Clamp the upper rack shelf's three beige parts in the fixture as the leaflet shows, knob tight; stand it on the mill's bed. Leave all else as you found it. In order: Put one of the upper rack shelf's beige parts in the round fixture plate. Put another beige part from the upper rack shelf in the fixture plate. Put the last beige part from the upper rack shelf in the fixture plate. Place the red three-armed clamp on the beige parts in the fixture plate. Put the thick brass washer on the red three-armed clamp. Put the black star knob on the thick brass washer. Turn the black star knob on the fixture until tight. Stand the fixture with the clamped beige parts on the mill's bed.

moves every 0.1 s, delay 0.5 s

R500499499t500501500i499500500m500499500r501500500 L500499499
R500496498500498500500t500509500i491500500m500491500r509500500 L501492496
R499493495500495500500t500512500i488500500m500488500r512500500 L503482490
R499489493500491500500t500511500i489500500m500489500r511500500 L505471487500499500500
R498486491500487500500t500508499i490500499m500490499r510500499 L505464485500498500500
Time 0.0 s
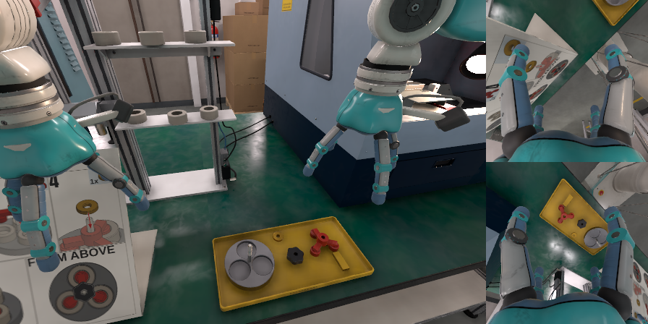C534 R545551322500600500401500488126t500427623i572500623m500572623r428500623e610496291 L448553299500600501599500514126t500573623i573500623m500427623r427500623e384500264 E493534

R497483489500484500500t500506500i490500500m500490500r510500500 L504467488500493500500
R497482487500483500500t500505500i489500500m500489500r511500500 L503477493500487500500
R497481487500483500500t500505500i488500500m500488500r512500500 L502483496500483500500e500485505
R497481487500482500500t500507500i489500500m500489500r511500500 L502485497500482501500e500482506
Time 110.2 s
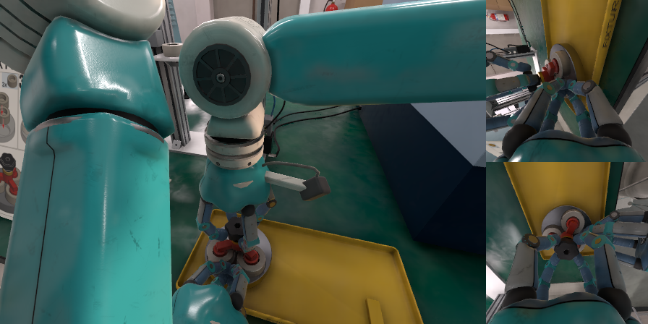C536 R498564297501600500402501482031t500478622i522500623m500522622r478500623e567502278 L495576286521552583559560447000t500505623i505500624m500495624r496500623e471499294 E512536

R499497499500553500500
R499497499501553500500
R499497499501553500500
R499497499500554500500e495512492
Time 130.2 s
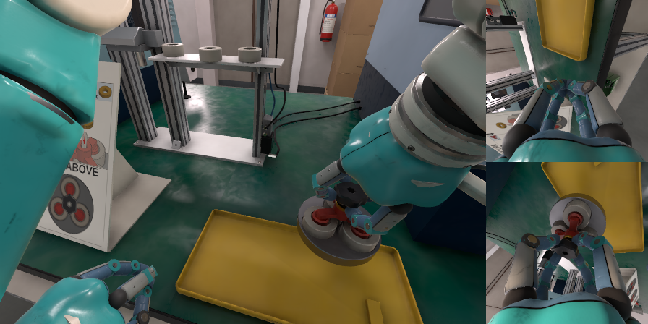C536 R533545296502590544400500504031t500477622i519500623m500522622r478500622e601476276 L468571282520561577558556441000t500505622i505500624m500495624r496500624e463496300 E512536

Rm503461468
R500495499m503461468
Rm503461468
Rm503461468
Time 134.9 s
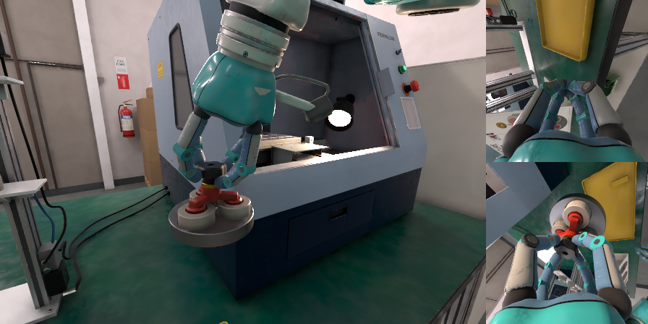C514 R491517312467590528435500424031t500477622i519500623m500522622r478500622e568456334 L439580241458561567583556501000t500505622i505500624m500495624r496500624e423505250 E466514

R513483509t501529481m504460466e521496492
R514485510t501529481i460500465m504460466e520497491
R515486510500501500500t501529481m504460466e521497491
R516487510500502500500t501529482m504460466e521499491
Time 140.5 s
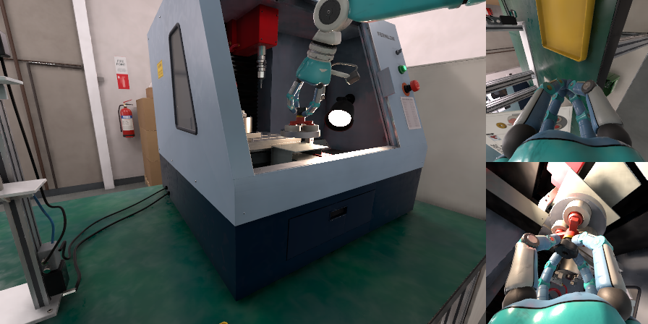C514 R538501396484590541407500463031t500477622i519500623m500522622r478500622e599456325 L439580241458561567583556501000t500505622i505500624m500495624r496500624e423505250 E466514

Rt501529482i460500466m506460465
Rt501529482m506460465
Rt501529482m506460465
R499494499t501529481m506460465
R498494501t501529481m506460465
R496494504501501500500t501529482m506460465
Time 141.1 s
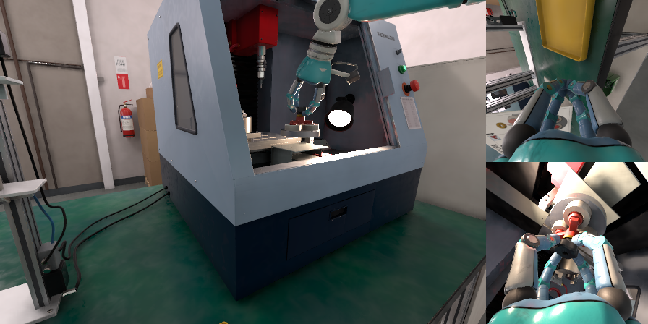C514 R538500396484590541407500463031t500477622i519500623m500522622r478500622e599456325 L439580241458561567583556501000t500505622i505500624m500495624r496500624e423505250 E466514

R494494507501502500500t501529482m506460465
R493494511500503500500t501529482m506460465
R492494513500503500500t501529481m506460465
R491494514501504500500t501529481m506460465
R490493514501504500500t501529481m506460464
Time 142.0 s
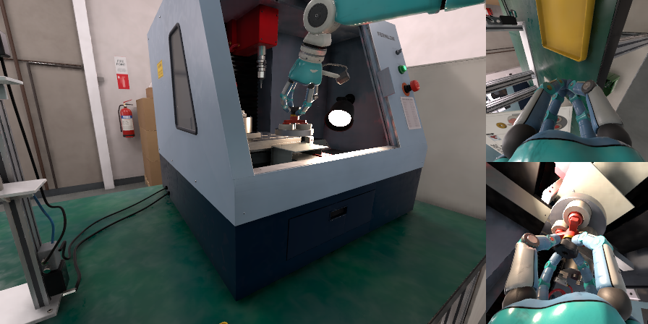C514 R535500402486590541406500467031t500477622i519500623m500522622r478500622e592457328 L439580241458561567583556501000t500505622i505500624m500495624r496500624e423505249 E466514

R491495512t501529482i461500466m507460465e479501505
R493497510501501500500t501529482m507460465e482503505
R496497507t501529481m507460465e486503504
R498498504500501500500t501529482i460500466m507460465e490502502
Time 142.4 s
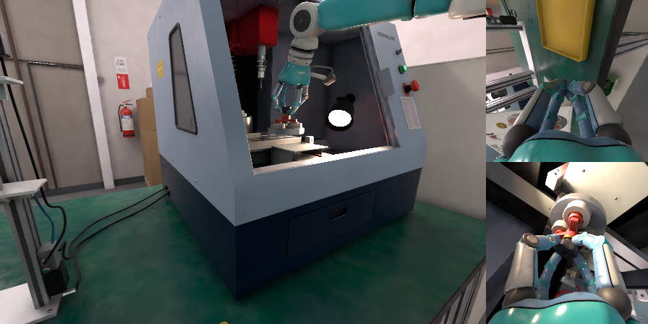C514 R530500410488590542404501472031t500477622i519500623m500521622r478500622e583458332 L439580241458561567583556501000t500505622i505500624m500495624r496500624e423505249 E466514

R498497501t501529482i461500467m507460465e494501501
R499499499t501529481i461500466m507460465e497500501
R500500498t501529481m507460465
R501499497t501529482m507460465
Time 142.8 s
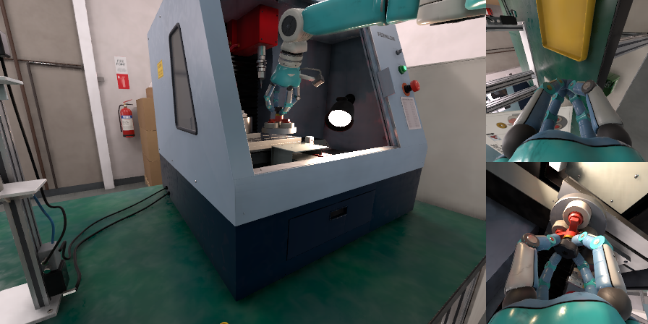C514 R526501417490590543403501476031t500477622i519500623m500521622r478500622e573460335 L439580241458561567583556501000t500505622i505500624m500495624r496500624e423505249 E466514

R501498497t501529481m507460464
R501497497t501529482i461500467m507460465
R501497497t501529482m507460465
R501497497t501529482m507460465
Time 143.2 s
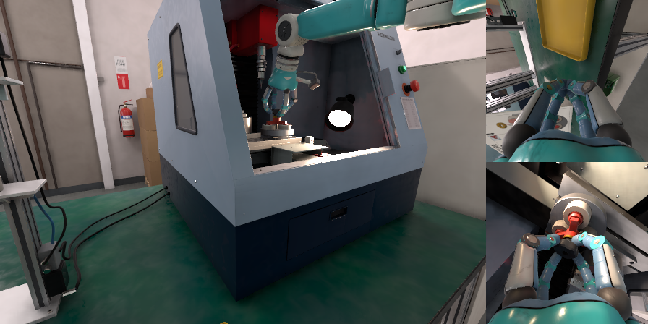C514 R525503418490590543403501477031t500477622i519500623m500521622r478500622e571461335 L439580241458561567583556501000t500505622i505500624m500495624r496500624e423505249 E466514

R501497498t501529482m507460465
Rt501529482m507460465
Rt501529482m507460465
Rt501529482m507460465
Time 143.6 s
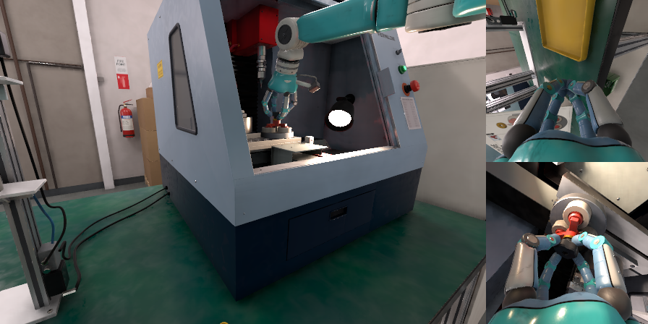C514 R525504418490590543403501477031t500477622i519500623m500521622r478500622e571461335 L439580241458561567583556501000t500505622i505500624m500495624r496500624e423505249 E466514

R500500498t501527484i463500471m505461467r530500483
Rt501513494i481500490m504480489r515500494
R500499499t500499500i501500500m500500501r501500500
R500498499t500498500i502500500m500501500r499500500
R501497498t500498500i503500500m500502500r498500500
R501492497t500497500i504500500m500503500r497500500
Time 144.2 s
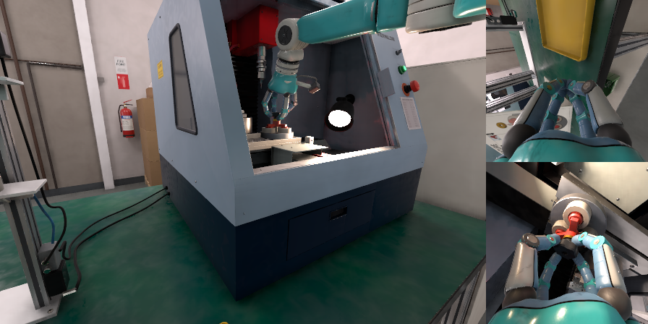C514 R525504418490590543403500477031t500477622i519500622m500521622r477500623e571461336 L439580241458561567583556501000t500505622i505500624m500495624r496500624e423505250 E466514

R501486497t500490500i514500500m500510500r490500500
R501483496t500489500i517500499m500512500r489500500
R502483494t500493500i514500499
R505486489i506500500
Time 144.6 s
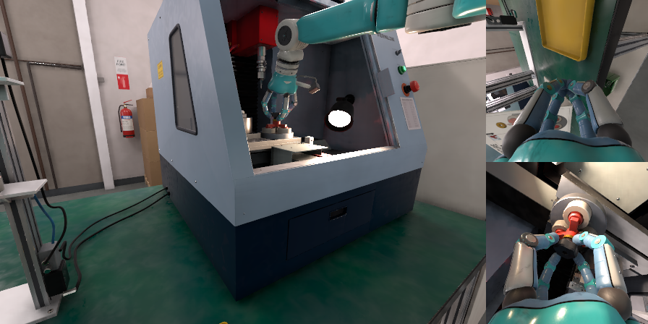C514 R525504418490590543403500477036t500474623i521500623m500524623r475500623e571461336 L439580241458561567583556501000t500505622i505500624m500495624r496500624e423505250 E466514

R509489482i500500501
R512491474
R514492469
R516493467i499500500m500500501e534490485
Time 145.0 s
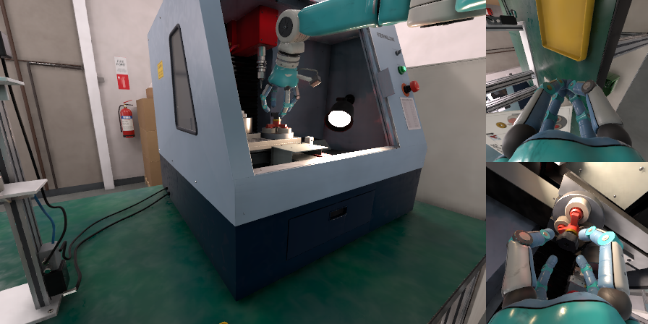C514 R525499417490590543403500477055t500465623i535500623m500533623r466500623e572460335 L439580241458561567583556501000t500505622i505500624m500495624r496500624e423505250 E466514

R518494466
R521495462
R525495458
R527495455
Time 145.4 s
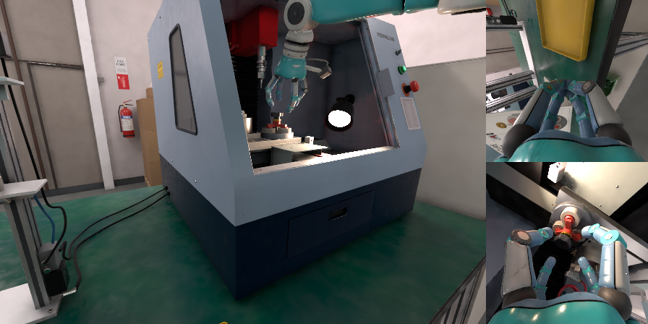C514 R529496408490590543403501477059t500464623i537500624m500536623r463500623e581457333 L439580241458561567583556501000t500505622i505500624m500495624r496500624e423505250 E466514

R527496454
R526496457
R524496461
R519496469
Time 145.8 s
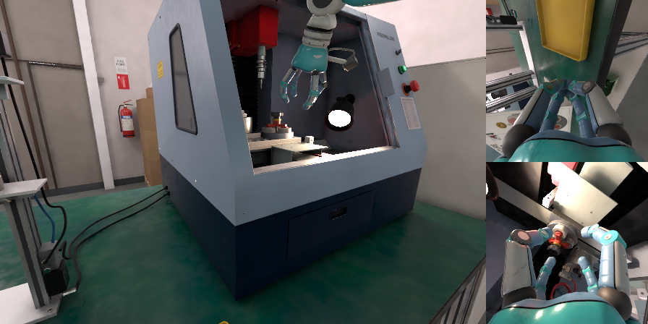C514 R538494392490589544403501477059t500464623i537500623m500537623r463500623e597453325 L439580241458561567583556501000t500505622i505500624m500495624r496500624e423504250 E466514

R513497478
R507498488
hold
R500498499
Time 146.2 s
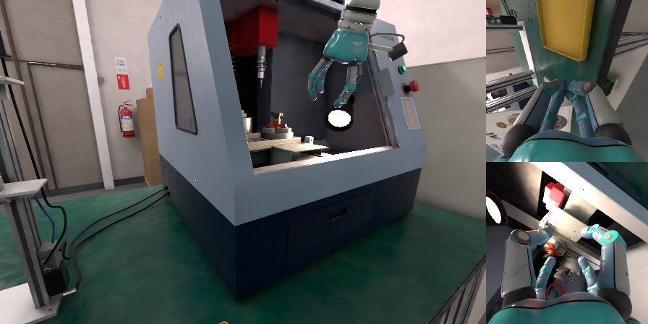C514 R550493374491589544403501477059t500464623i537500623m500537623r463500623e613452313 L439580242458561567583556501000t500505622i505500624m500495624r496500624e423504250 E466514

hold
hold
R501498500500500501500
hold
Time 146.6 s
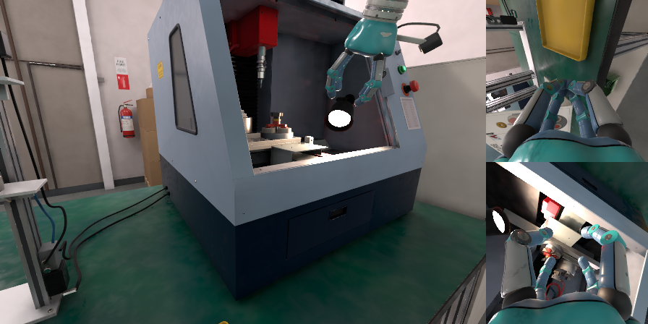C514 R555492366491590543403501477059t500464623i537500623m500537623r463500623e621453305 L439579242458561567583556501000t500505622i505500624m500495624r496500624e423505250 E466514

hold
R500499499
hold
hold
hold
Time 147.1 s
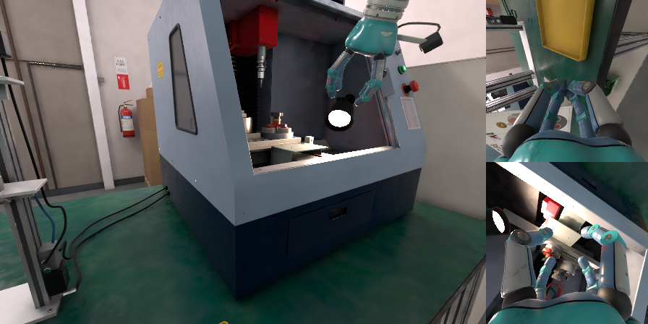C514 R555492366490590543403500477059t500464623i537500623m500537623r463500623e621453305 L439580241458561567583556501000t500505622i505500624m500495624r496500624e423505250 E466514

hold
hold
hold
hold
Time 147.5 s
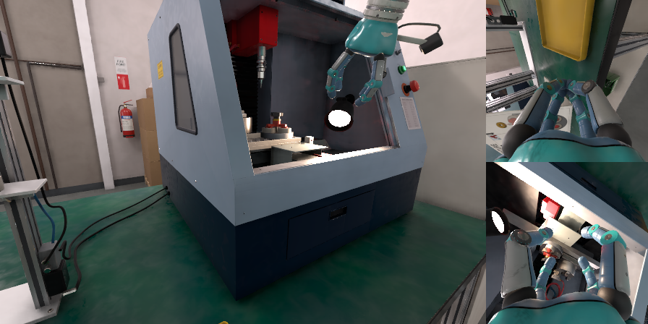C514 R554492365490590543403500477059t500464623i537500623m500537623r463500623e621453305 L439580241458561567583556501000t500505622i505500624m500495624r496500624e423505250 E466514

hold
hold
hold
hold
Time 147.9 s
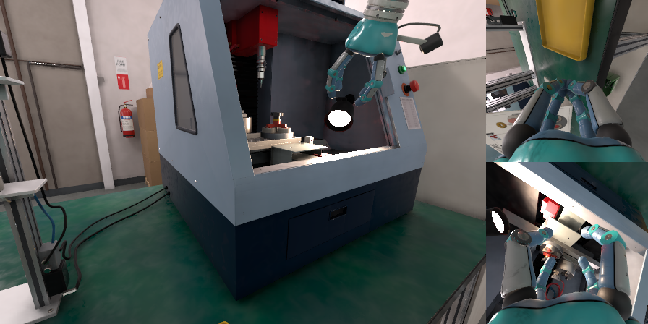C514 R554492365490590543403500477059t500464623i537500623m500537623r463500623e621453305 L439580241458561567583556501000t500505622i505500624m500495624r496500624e423505250 E466514

done
